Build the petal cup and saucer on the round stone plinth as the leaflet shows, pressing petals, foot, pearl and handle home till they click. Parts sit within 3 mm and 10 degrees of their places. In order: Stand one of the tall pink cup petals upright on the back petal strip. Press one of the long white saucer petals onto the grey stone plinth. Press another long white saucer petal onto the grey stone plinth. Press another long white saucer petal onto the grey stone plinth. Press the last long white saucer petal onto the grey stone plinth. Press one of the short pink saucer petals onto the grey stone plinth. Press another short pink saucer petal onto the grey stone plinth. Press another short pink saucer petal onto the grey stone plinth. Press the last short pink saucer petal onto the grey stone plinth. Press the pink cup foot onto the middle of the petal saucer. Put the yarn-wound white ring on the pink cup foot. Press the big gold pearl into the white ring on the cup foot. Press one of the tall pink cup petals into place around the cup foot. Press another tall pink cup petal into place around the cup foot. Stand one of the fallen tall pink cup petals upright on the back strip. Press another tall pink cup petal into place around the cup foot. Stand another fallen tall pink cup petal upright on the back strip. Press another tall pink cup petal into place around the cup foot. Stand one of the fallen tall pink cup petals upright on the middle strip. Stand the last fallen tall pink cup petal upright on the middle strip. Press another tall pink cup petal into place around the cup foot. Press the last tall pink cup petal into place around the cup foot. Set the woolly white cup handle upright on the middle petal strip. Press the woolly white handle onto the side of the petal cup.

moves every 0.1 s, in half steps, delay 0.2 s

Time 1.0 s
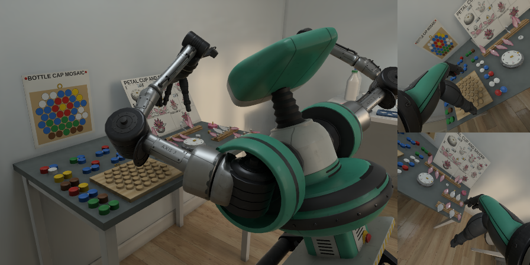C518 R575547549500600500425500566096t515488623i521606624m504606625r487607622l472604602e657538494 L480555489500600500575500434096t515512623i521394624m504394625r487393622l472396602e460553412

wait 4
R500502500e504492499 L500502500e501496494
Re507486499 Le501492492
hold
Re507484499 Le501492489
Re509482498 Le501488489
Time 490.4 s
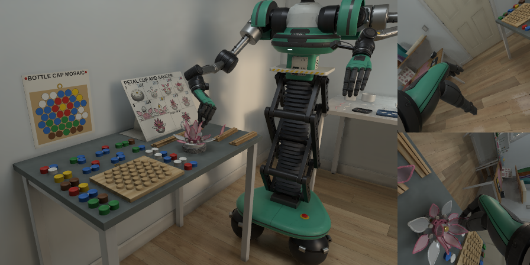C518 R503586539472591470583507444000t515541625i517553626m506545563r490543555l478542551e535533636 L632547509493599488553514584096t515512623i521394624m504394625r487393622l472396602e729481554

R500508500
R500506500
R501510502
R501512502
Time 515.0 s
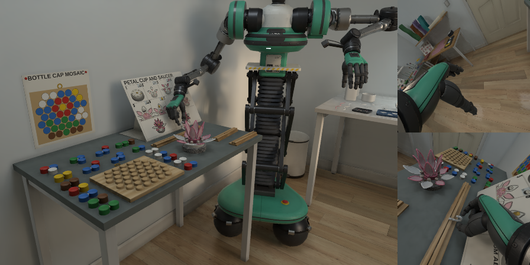C518 R477601596526595481440500420011t515529624i515565625m506544574r490540566l479539559e516542700 L648547545498599487519514597096t515512623i521394624m504394625r487393622l472396602e723481622

Rt500504500i500497500
Rt500506500i500495500
hold
Rt500505500i500495500
Rt500505500i501495500
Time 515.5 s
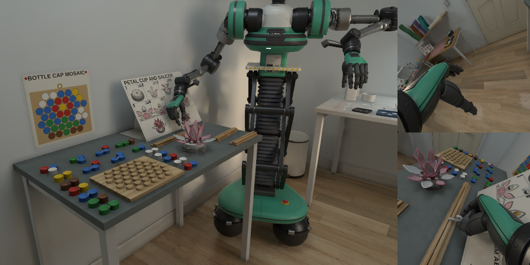C518 R477601596525595481440500420004t515533625i516561626m506544574r490540566l479539559e516542700 L648547545498599487519514597096t515512623i521394624m504394625r487393622l472396602e723481622

Rt500505500i501495500
Rt500505500i501495500
Rt500505500i500495500
Rt500503499i500496499m500500499
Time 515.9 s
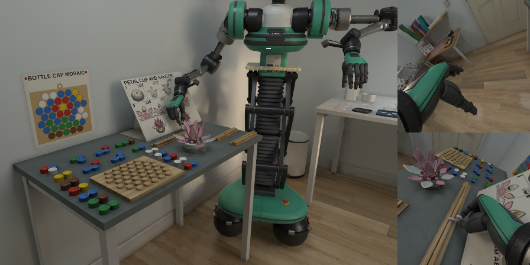C518 R477601596525595481440500420000t515538625i516556626m506544574r490540566l479539559e516542700 L648547545498599487519514597096t515512623i521394624m504394625r487393622l472396602e723481622

Rt500503498i500496498m500500497r500500498l500500498
Rr500500497
Rt501504498m500500497l500500497
Rm500500498r500501498
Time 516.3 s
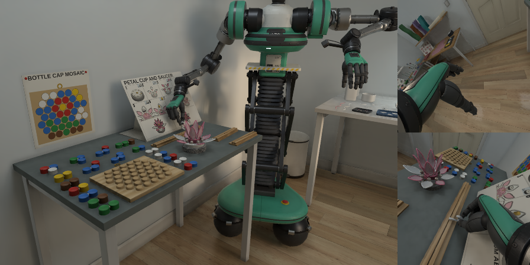C518 R477601596525595481440500420000t515538624i516555626m506544572r490540564l478540558e516542700 L648547545498599487519514597096t515512623i521394624m504394625r487393622l472396602e723481622

hold
hold
R500494500
R500486500
R498480501
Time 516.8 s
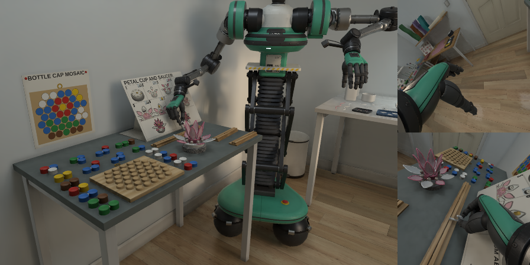C518 R477601596525595481440500420000t515538624i516555625m506544570r490541562l478540556e516542700 L648547545498599487519514597096t515512623i521394624m504394625r487393622l472396602e723481622

R500480500
R500484500
R500488500
hold
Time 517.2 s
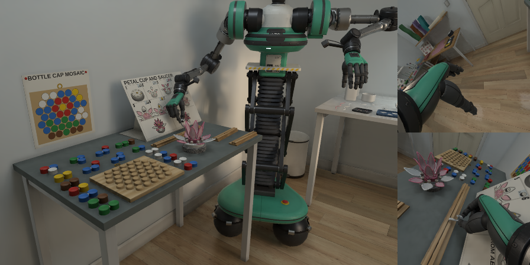C518 R477598596525595481440500420000t515538624i516555625m506544570r490541562l478540556e516542701 L648547545498599487519514597096t515512623i521394624m504394625r487393622l472396602e723481622

hold
hold
R500492497t500504499i501496498m500500498r500500499l501501499
R503484497i501495498r500500498
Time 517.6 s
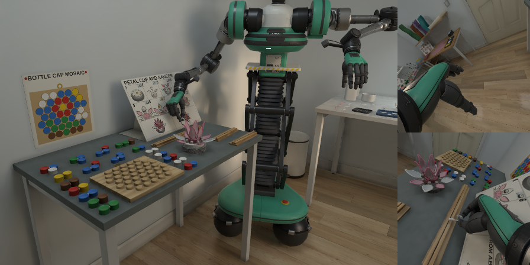C518 R477597597525595481440500420000t515538624i516555625m506544570r490541562l478540556e516542701 L648547545498599487519514597096t515512623i521394624m504394625r487393622l472396602e723481622

R509476492500502500500m500500498
R518474488500504500500t500505499l500500499
R526472481500516500500m500500499
R531474477501530502500
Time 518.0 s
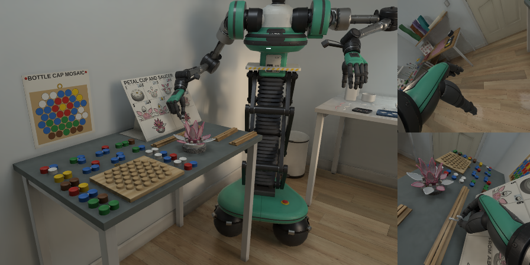C518 R479593595525595481438500421000t515538624i516555625m506544568r490541561l479540555e517542701 L648547545498599487519514597096t515512623i521394624m504394625r487393622l472396602e723481622

R535474474500542503500
R540476470500550503500
R546478465500558503500e569536451
R549478462503564503500e539524450
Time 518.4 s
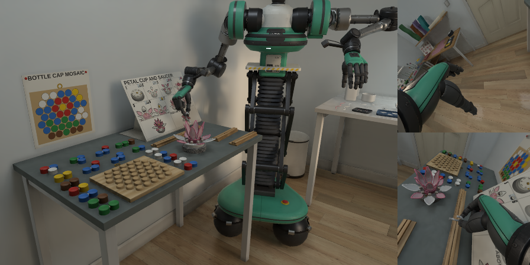C518 R485588590518595475420500440000t515539624i516555625m506544568r490541560l479540555e530549695 L648547545498599487519514597096t515512623i521394624m504394625r487393622l472396602e723481622

R549480462503568503500e515518443
R546482462503568503500e501516429
R546486462503568503500e490514415
R548488461504568502500e484508402
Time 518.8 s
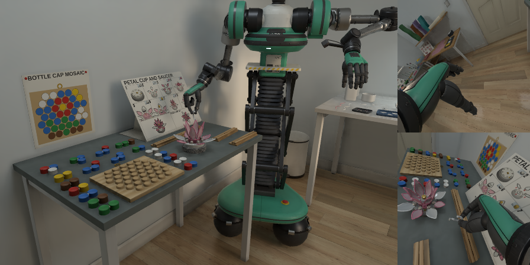C518 R495584583504596471401499483000t515539624i516555625m506544568r490541560l479540555e536554684 L648547545498599486519514597096t515512623i521394624m504394625r487393622l472396602e723481622

R548490458504568502500e489502390
R545492457504568502500e516496381
R542496457504562502500e540492384
R542498457504554499500e547484394
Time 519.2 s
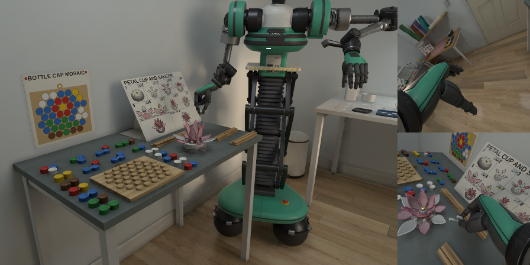C518 R504582575488596475405497531000t515539624i516555625m506544568r490541560l479540555e535555663 L648547545498599487519514597096t515512623i521394624m504394625r487393622l472396602e723481622

R535506461504544499500e538480411
R526510466503532500500e520478429
R512518474502518499500e501484457
R502520483t502505498i501496499r500501499e491492479
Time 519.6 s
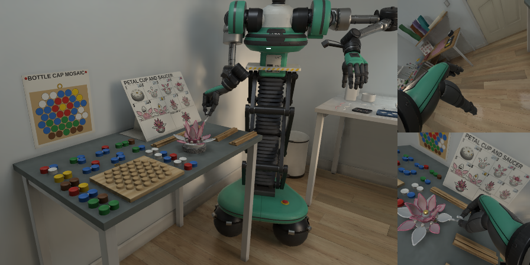C518 R512583566481597483421495561000t515539624i516555625m506544568r490541560l479540555e543551644 L648547545498599487519514597096t515512623i521394624m504394625r487393622l472396602e723481622

R496516493
R497508497
R499502498
hold
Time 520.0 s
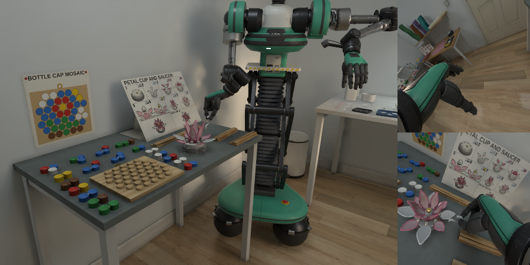C518 R511586564481597483421495562000t516539624i517555625m506544568r490542560l479540554e542550641 L648547545498599487519514597096t515512623i521394624m504394625r487393622l472396602e723481622

hold
R497502500t501508498i501492497m500500499l500500499
R493504495500502500500t501510497i501490496m500500497r500500498l500501498
R494504492498504501500r500501497
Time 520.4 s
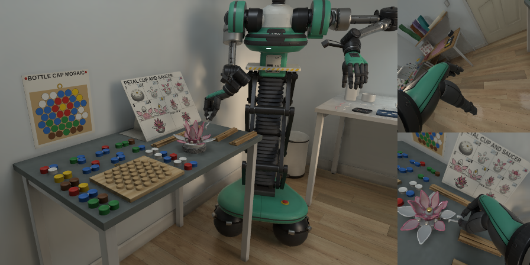C518 R511586564482597483421496561000t516539624i517555625m506544568r490542560l478540554e542550641 L648547545498599487519514597096t515512623i521394624m504394625r487393622l472396602e723481622

R492502491497504500500t501506498i501494498m500500497l500501498
R494504492499504498500t501503499i500497499m500500499r500500499
R491504492500504500500m500500501r500499501l501500501
R492504491500504500500m500500502l501499502
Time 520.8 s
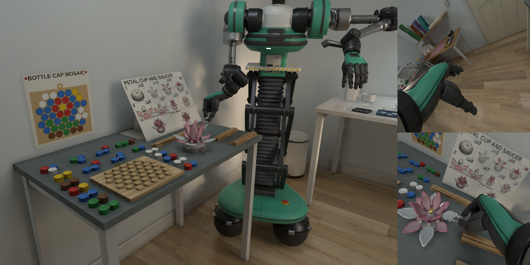C518 R510587563481597483423496564000t515539624i517555625m506544564r490543557l478541552e542549639 L648547545498599487519514597096t515512623i521394624m504394625r487393622l472396602e723481622

R491504492499504498500m500500502r500500502
R494504492499504498500
R494504492500504500500
R492504491500504500500
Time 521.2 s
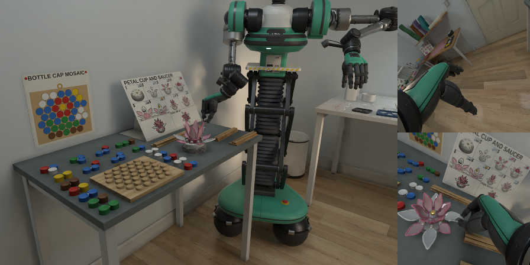C518 R508588561481597483425497566000t516539624i516555625m506544566r490542559l479540554e542548637 L648547545498599487519514597096t515512623i521394624m504394625r487393622l472396602e723481622

R491504492499504498500e491492489
R491504492497504500500e487494490
R491504492498504501500e488494489
R491504492500502500500e491494489
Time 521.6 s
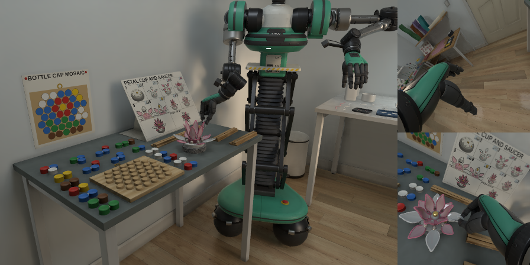C518 R507589559481597483427497568000t516539624i516555625m506544566r490542559l479540554e540546635 L648547545498599487519514597096t515512623i521394624m504394625r487393622l472396602e723481622

R494504492e492494491
R494502492e491494492
R495506494e494496492
R495508494
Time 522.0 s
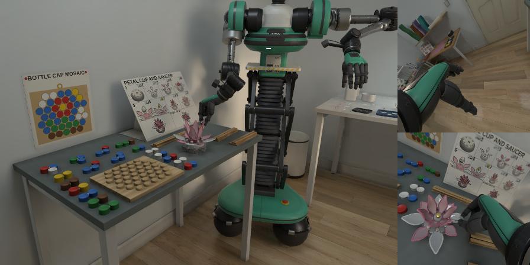C518 R505590557481597483428497569000t516539624i516555625m506544566r490542559l479540554e539545633 L648547545498599487519514597096t515512623i521394624m504394625r487393622l472396602e723481622

R496510495
R496510495
R496510495
R496510495t499502500m500500501
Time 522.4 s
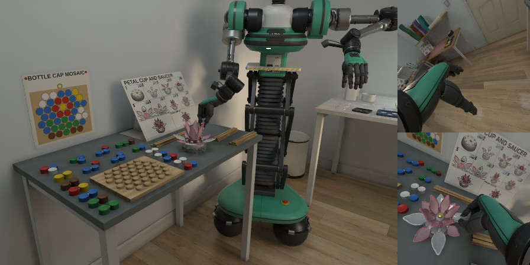C518 R504592556481597483427497569000t516541623i517553624m506544566r490542559l479540554e538544632 L648547545498599487519514597096t515512623i521394624m504394625r487393622l472396602e723481622

R497510497t499499501i500501501m500499508r500498507l500499506
R497510497t499502501i500499501
R497508497i500498501m500500506
Rt500502499i500498499
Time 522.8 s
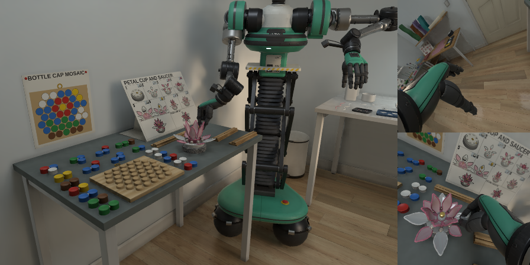C518 R504594556481597483427497569000t515540624i516554625m506543573r491540564l479539558e538544631 L648547545498599487519514597096t515512623i521394624m504394625r487393622l472396602e723481622

Rt500508497i501492497m500500499r500500499l500500499
Rt501513496i502487495m500500497r500500497l500500497
Rt501513496i501491496l501500497
Rt501507498i500498499m500500499r500500499l501500500
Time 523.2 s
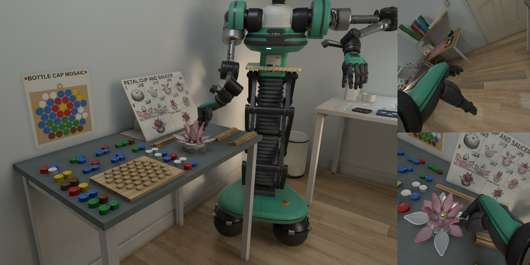C518 R503595555481597483427497569000t514539625i517549625m506543572r491540564l478539558e538544630 L648547545498599487519514597096t515512623i521394624m504394625r487393622l472396602e723481622

Rt500500499i499503501m500500502r500500502l500500502
Rt500499499i499504501
Rt500499499i499505501
Rt501494500i499508500m500500501
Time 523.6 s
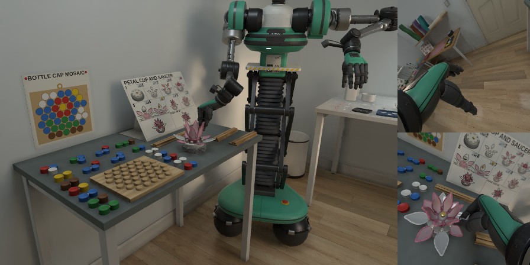C518 R503595555481597483427497569000t514538625i517551626m506543573r491540565l479539559e538544630 L648547545498599487519514597096t515512623i521394624m504394625r487393622l472396602e723481622

Rt501492500i499511500
Rt501494500
Rt500498500
hold
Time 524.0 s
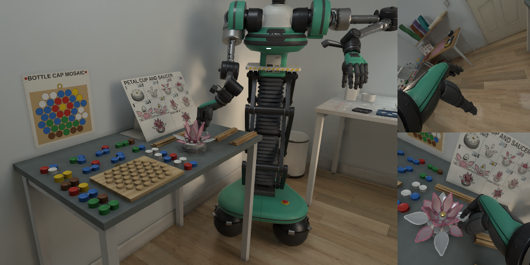C518 R503595555481597483427497569005t515531624i516560625m506543574r491540566l478539559e538544630 L648547545498599487519514597096t515512623i521394624m504394625r487393622l472396602e723481622

hold
hold
hold
R501492502
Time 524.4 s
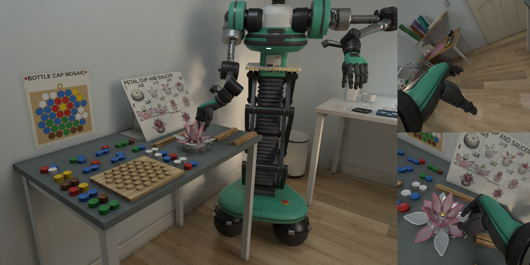C518 R503595555481597483427497569006t515532624i516562626m506543574r491540566l478539559e538544630 L648547545498599487519514597096t515512623i521394624m504394625r487393622l472396602e723481622

R504476505
R506466508
R509464508
R508472506
R503482503
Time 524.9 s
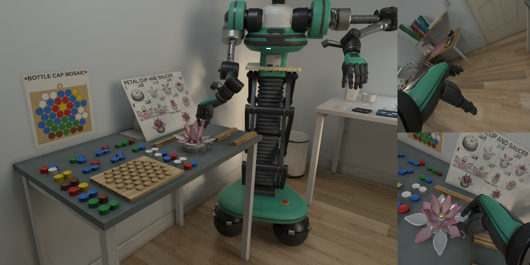C518 R504590556481597483427498569006t515532624i516562626m506543574r491540566l478539559e538545632 L648547545498599487519514597096t515512623i521394624m504394625r487393622l472396602e723481622

hold
R500498500
Rt500503500i500497500
Rt500506500i500495500
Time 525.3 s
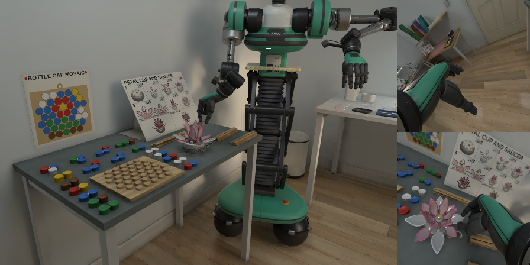C518 R505587557481597483427497569006t515532624i516562626m506543574r491540566l478539559e538545632 L648547545498599487519514597096t515512623i521394624m504394625r487393622l472396602e723481622

Ri500495500
Rt500505500i501494500
Rt500505500i501495500
Rt500505500i501494500
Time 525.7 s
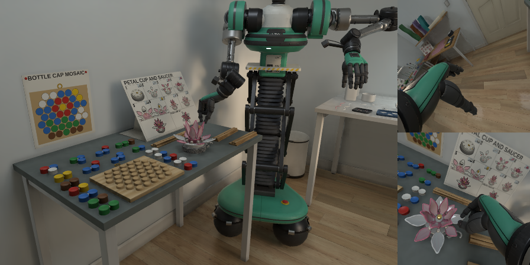C518 R505587557481597483427497569000t515537625i516557626m506543574r491540566l478539559e538545632 L648547545498599487519514597096t515512623i521394624m504394625r487393622l472396602e723481622

hold
Rt501505498i501494498m500500499
Rt501510496i502489496m500500497r500500498l500500498
Rt501513495i502487495r500500497l501500497
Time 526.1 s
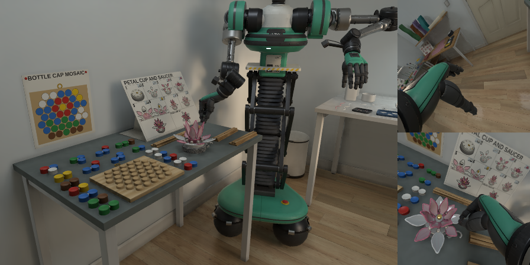C518 R505587557481597483427497569000t515541625i517552626m506543574r491540566l478539559e538545632 L648547545498599487519514597096t515512623i521394624m504394625r487393622l472396602e723481622

Rm500500497
Rm500500497r500500498
R504498505t501508497i501492497m500500499r499500500
R509496511t501500499i500500499m500500502r499500502l500500502
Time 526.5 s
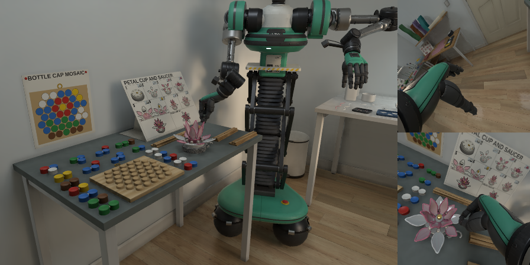C518 R505587557481597483427497569000t515542624i517551625m506543570r491540563l479539556e538545632 L648547545498599487519514597096t515512623i521394624m504394625r487393622l472396602e723481622

R517500517t500495500i499505500m500500504r500501503
R521504519i499506500m500500504r500500502
R521512516503494503500r500500502l500500502
R519520510506484508500i500502500
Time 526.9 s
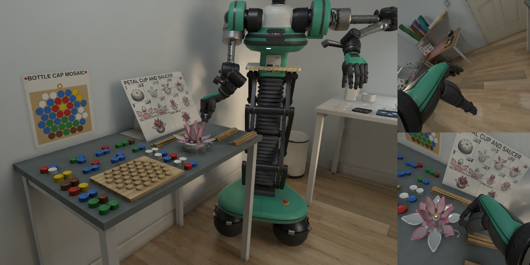C518 R508587560481597483427498569000t515538624i516555625m506543573r490540565l479539558e539547635 L648547545498599487519514597096t515512623i521394624m504394625r487393622l472396602e723481622

R517522504510474512500
R515520503514464517500
R513518503513456523500
R513520503513452525500e474512537
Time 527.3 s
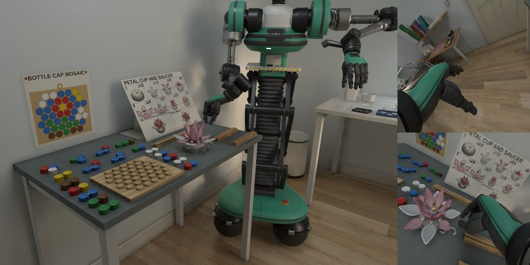C518 R511591561474596486416485552000t515537624i516557625m506543574r490540566l479539560e539549639 L648547545498599487519514597096t515512623i521394624m504394625r487393622l472396602e723481622

R513520503512450527500
R511520504509450526500
R511520504504450527500
R513520503503450529500
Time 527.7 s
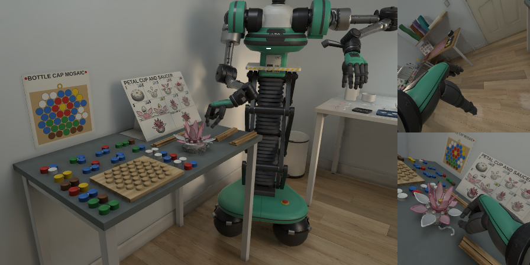C518 R513594562463591483408467523000t515537624i516557625m506543574r490540566l479539560e534551647 L648547545498599487519514597096t515512623i521394624m504394625r487393622l472396602e723481622

R511522504502454527500
R508520504499458524500
R505518503497464518500
R504516502497472515500
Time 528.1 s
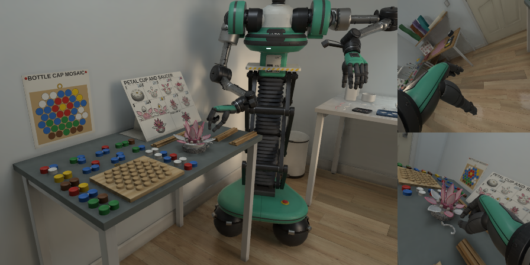C518 R514598561454584471414450493000t515537624i516557625m506543574r490540566l479539560e527552655 L648547545498599487519514597096t515512623i521394624m504394625r487393622l472396602e723481622

R501514502498482510500
R500514500497490505500
R499510498
R499506498500498500500
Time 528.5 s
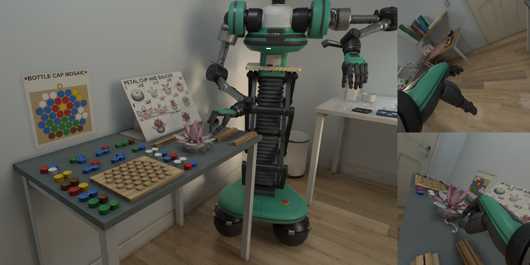C518 R514601561452579462420443481000t515537624i516557625m506543574r490540566l479539560e524552659 L648547545498599487519514597096t515512623i521394624m504394625r487393622l472396602e723481622

R499502498
hold
hold
hold
R499500498502506496500t500493500i499506500
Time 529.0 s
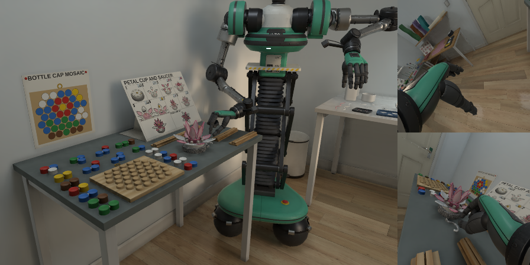C518 R514602561452579462420443481000t515537624i516557625m506543574r490540566l479539560e524551659 L648547545498599487519514597096t515512623i521394624m504394625r487393622l472396602e723481622

R499500496502514490500
R498500491504522483500
R500500490505528478500
R495500488503538469500e531498456
R494500487502546462500
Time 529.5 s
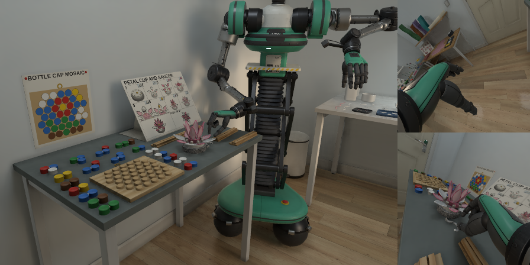C518 R514603560457585470413452491008t514530624i515562625m506543574r490540566l479539560e528552655 L648547545498599487519514597096t515512623i521394624m504394625r487393622l472396602e723481622

R491500486500550459500
R493502488497552458500
R492504491493552457500
R495506494490550459500
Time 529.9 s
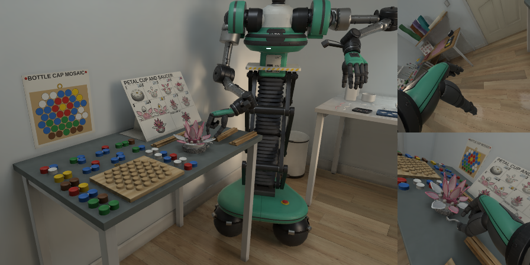C518 R514603558471594481405475518008t515530624i515563625m506543574r490540566l479539560e536550645 L648547545498599487519514597096t515512623i521394624m504394625r487393622l472396602e723481622

R495504497488542466500
R496506498488534473500
R496504498490526482500
R497504500493518488500
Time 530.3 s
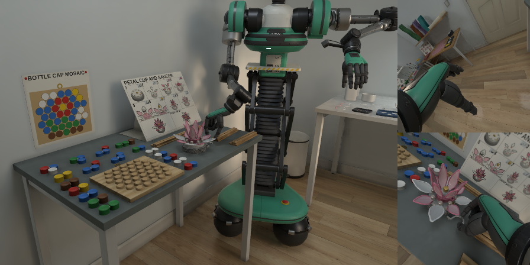C518 R514605557491598480413502549008t515530624i515563625m506543574r490540566l479539560e539549639 L648547545498599487519514597096t515512623i521394624m504394625r487393622l472396602e723481622

R498502501496510493500
R498500501499506496500
R500500500499502498500
hold
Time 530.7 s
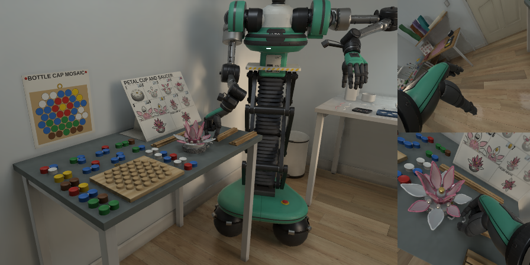C518 R514606557497597477420511559008t515530624i515563625m506543574r490540566l479539560e540548638 L648547545498599487519514597096t515512623i521394624m504394625r487393622l472396602e723481622

R500500500500500500500
hold
hold
hold
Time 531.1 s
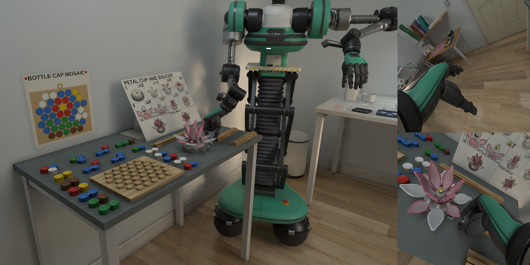C518 R514606557497597476420512559008t515530624i515563625m506543574r490540566l479539560e540548638 L648547545498599487519514597096t515512623i521394624m504394625r487393622l472396602e723481622

R503502500
R503506500
R504510499
R504510499
R504510499499500498500
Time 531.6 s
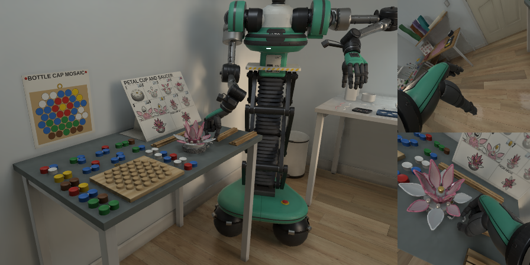C518 R514607557497597476420512559008t515530624i515563625m506543574r490540566l479539560e541548638 L648547545498599487519514597096t515512623i521394624m504394625r487393622l472396602e723481622

R503510500
R500512500
R500512500
R500510500
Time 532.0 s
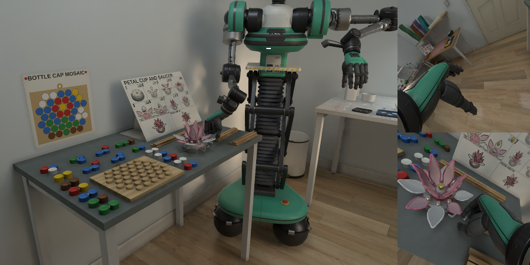C518 R515609557497597476420513559008t515530624i515563625m506543574r490540566l479539560e541548638 L648547545498599487519514597096t515512623i521394624m504394625r487393622l472396602e723481622

R500510500
R500510500
R500510500
R500508500
